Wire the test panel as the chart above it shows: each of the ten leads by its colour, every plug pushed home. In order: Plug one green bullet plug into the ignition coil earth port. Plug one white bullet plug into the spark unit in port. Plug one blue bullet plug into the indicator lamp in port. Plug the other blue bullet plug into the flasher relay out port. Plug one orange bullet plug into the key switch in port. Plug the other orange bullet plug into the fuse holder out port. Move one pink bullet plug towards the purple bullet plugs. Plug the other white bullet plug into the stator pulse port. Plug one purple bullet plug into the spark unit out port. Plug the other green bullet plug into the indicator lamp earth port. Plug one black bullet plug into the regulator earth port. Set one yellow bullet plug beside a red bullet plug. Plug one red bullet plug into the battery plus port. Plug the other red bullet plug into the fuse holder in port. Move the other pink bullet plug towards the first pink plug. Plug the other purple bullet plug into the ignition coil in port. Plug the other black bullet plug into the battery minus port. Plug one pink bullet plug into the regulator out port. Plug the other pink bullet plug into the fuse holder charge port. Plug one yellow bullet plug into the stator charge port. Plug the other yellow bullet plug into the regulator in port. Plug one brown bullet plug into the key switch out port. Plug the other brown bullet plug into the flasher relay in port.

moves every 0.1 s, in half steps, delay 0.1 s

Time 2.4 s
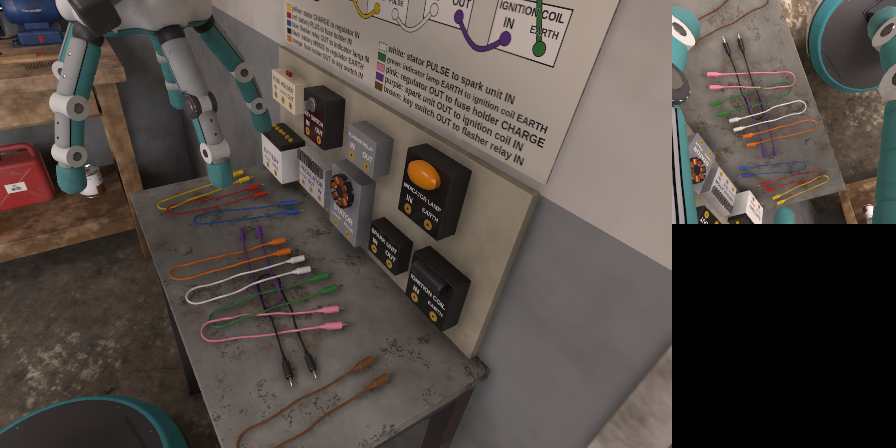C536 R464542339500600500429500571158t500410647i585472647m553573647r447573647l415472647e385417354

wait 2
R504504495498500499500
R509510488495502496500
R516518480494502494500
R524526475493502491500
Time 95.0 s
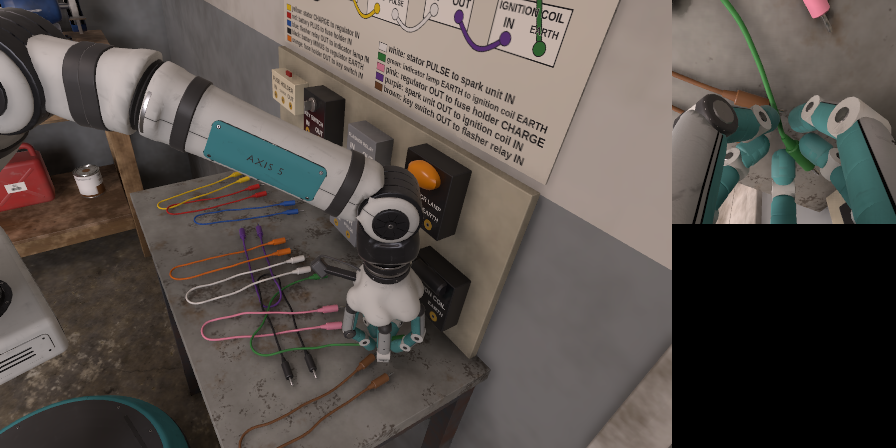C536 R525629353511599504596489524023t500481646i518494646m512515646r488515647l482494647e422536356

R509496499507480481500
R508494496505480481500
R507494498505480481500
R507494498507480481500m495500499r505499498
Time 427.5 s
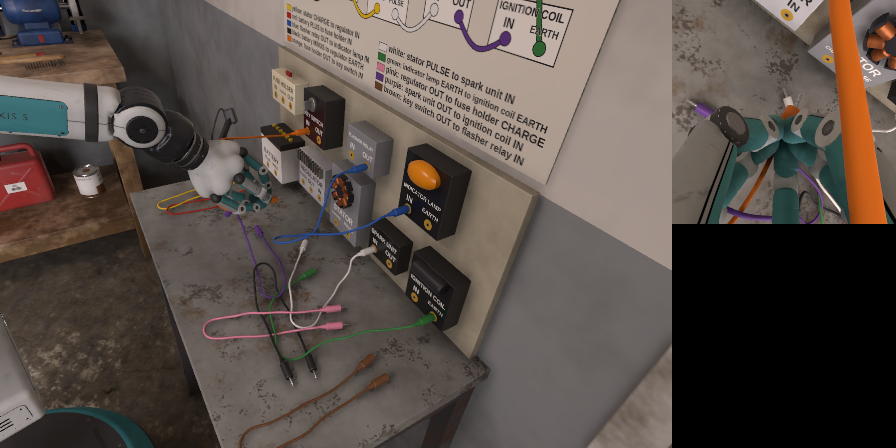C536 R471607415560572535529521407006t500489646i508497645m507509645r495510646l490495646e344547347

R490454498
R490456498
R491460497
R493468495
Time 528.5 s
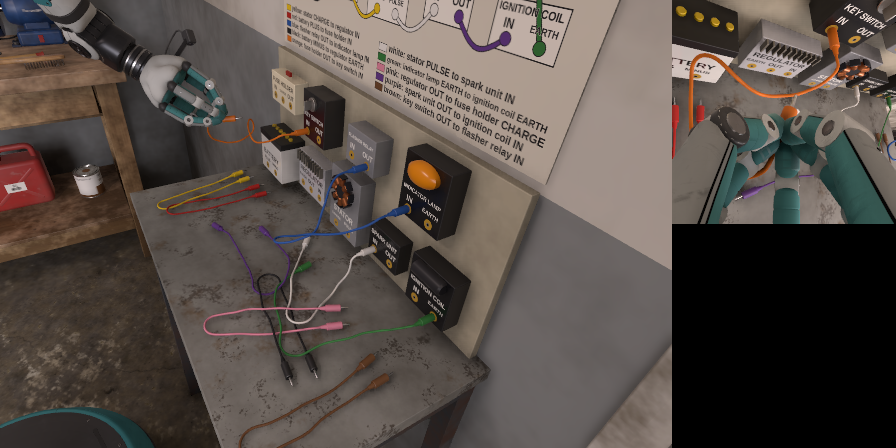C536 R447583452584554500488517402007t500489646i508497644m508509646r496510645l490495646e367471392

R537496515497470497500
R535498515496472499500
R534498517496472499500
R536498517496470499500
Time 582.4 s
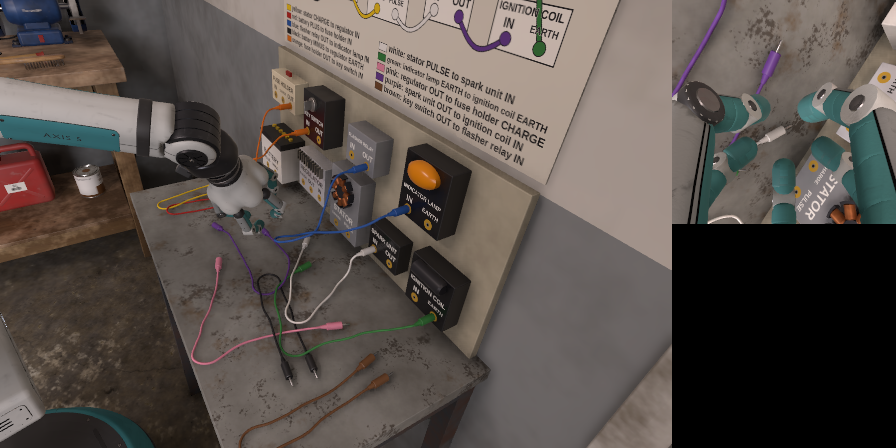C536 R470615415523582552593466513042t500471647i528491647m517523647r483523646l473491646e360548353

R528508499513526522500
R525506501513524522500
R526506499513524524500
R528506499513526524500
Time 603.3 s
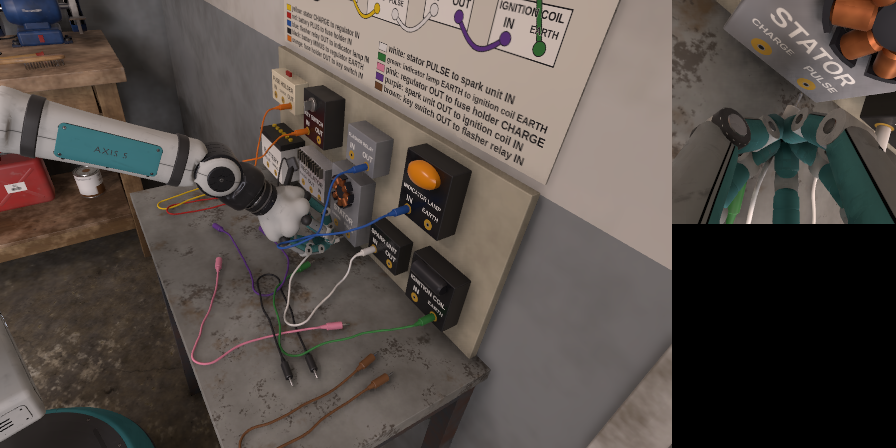C536 R501626409568570524529505404006t500489647i509497645m507508646r496510645l491495645e369550358

R504496501499498502500
R506496502
R504496501499500502500
R502498501
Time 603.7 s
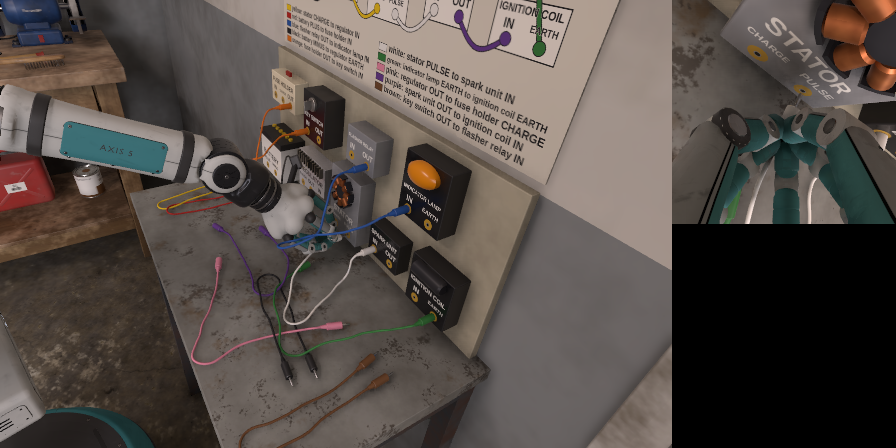C536 R502625410566571524529505405006t500489647i509497645m507508646r496510645l491495645e370550358

R502498501
hold
hold
R500498500
R502498501
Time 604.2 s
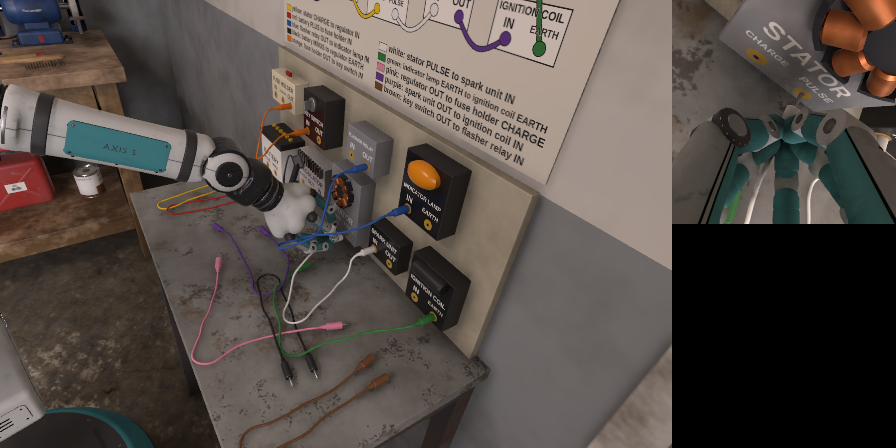C536 R502625410566571524529505404006t500489647i509497645m507508646r496510645l491495645e371551359

R502498501
R503496499
hold
R502498501
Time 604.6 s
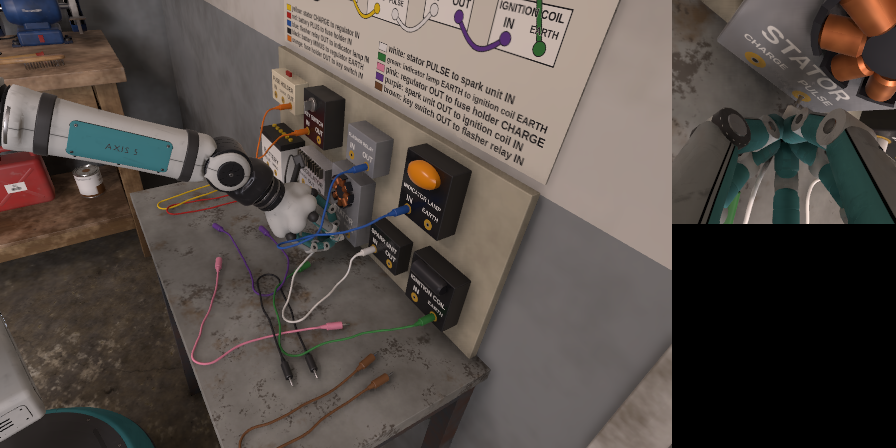C536 R503625411566571524529505404006t500489647i509497645m507508646r496510645l491495645e371551359

hold
R502498501
hold
R502498501
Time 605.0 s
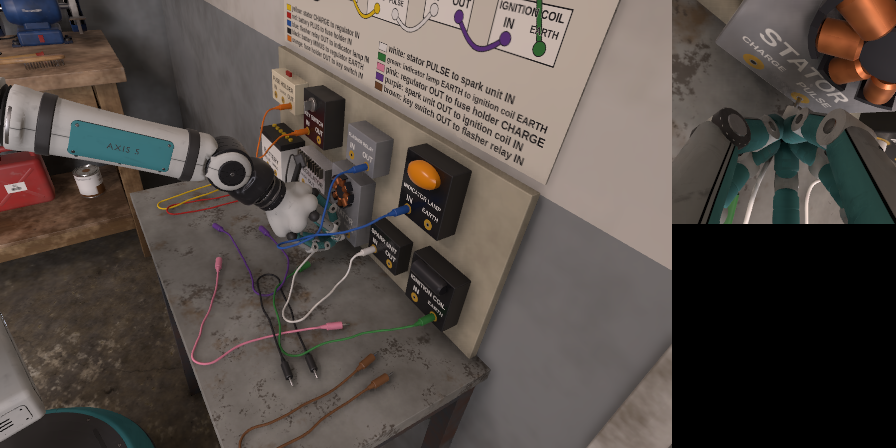C536 R503625411566571524529505404006t500489646i509497645m507508646r495510645l491496645e372551359

R504498501
R499498497
hold
hold
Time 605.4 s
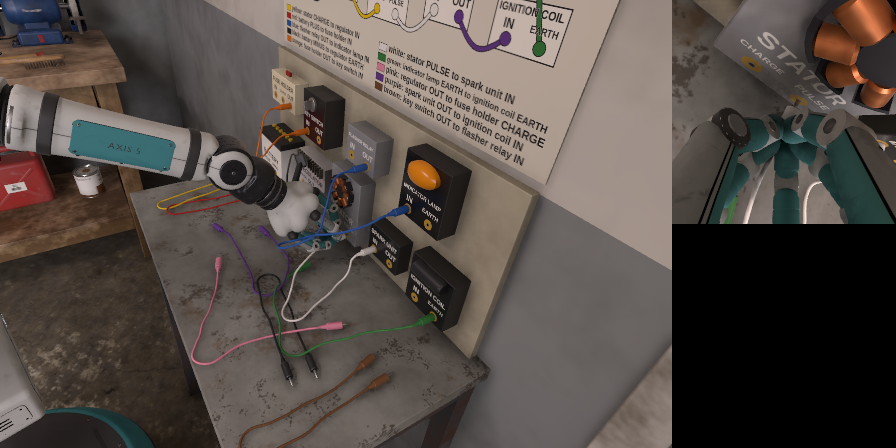C536 R504625411566571524529505404006t500489646i509497645m507508646r495510645l491495645e372551359

hold
hold
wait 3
R498498499
Rt500501500i503499502m500501501r497501501l497501501
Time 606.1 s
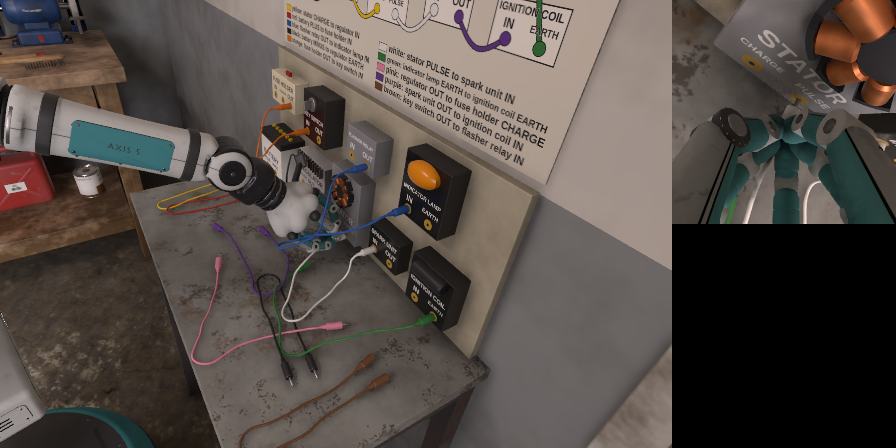C536 R504625411566571524529505404006t500489646i509497645m507508646r495510645l491495645e372551359

Rt500504500i500501502m497498501
Rt500505500i498501502m497497500
Rt500507499i496501500m495494500
Rt500508498i493502501m495492500
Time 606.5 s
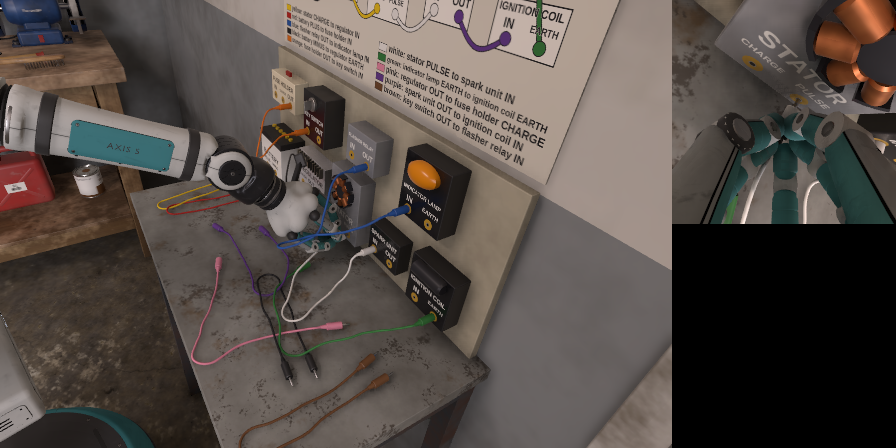C536 R503625411566571524529505404008t500489648i510497648m507510649r493511646l488496646e372551359

Rt500509499i492502501m494491499
R501500498t500507496i492502496m494491495r502496498l504501498
Rt500512493i487503491m490485492r506491496l510503496
R503498499t500515490i482505488m488480488r509487492l515504492
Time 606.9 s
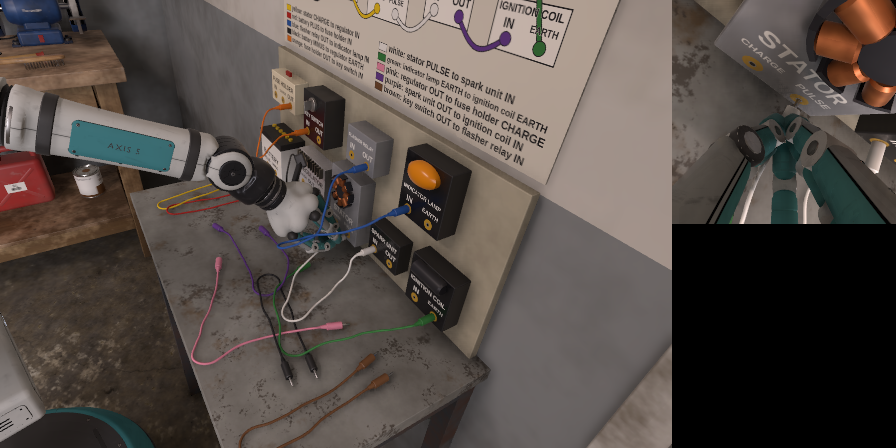C536 R504625411566571524529505404006t500491650i509498650m504509651r493511646l488496646e372551359

Rt500515492i482505490
R504498501m489481489r508488492l514505492
R506498502
hold
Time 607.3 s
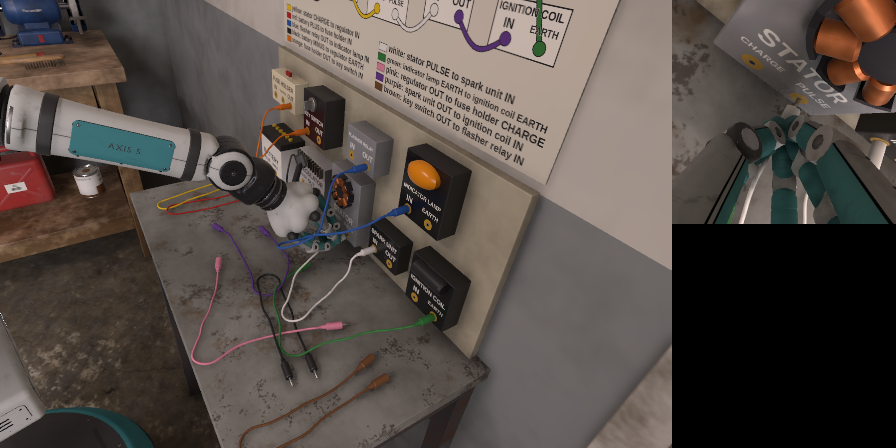C536 R504625411566571524529505404003t500493649i508499650m503508651r493510647l488496647e372551359

R506498502
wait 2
R504500501
R503500499t500513492
R501500498t500508494i488502492m494488493r506492494l510504494
R498500499t500497498i499499496m504501499r501499498l501501498
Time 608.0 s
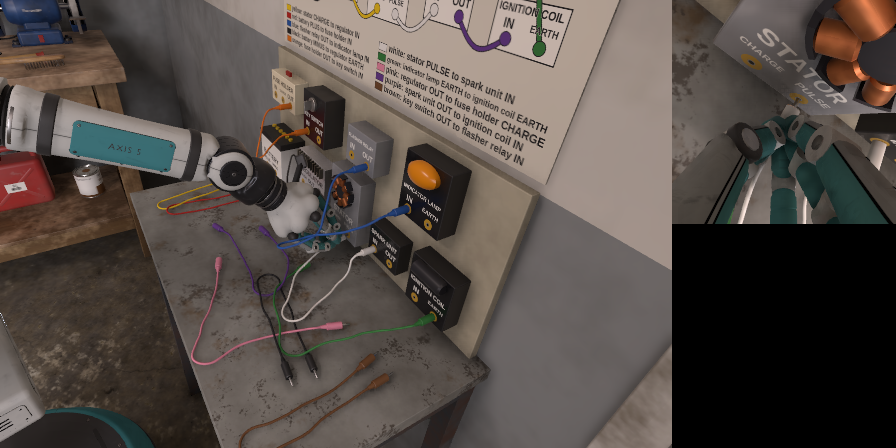C536 R504626411566571524529505404003t500493649i509499650m503507651r492510647l488495647e372551359

R498500499505498493500t500490499i507496497m508508498r498504500l496500499
R498502499507496488500t500492499i507497498m507507496l495500500
R496504499510496484500t500495499r497504501
R496504501510496484500t500498499l496499501
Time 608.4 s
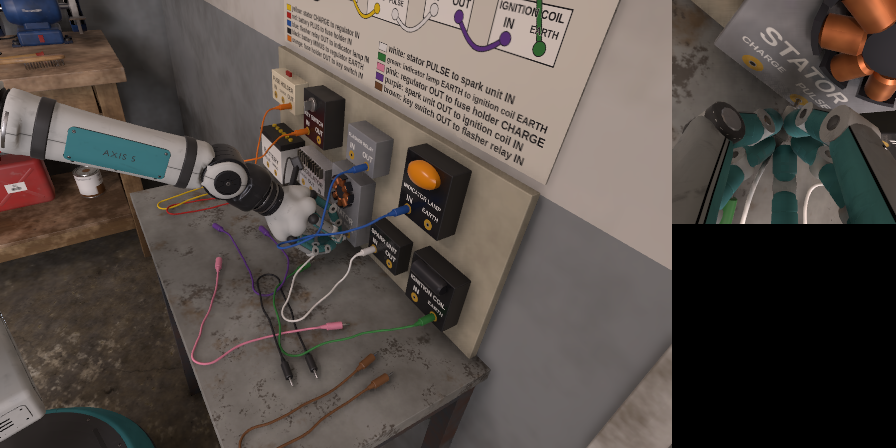C536 R504626411570566527531506405015t500483647i514495647m508512647r492513646l485495646e371551359

R496502501509494486500r497502501
R496502499507494488500l499500500
R498500493503498491500r499500500
R499498496r500499500
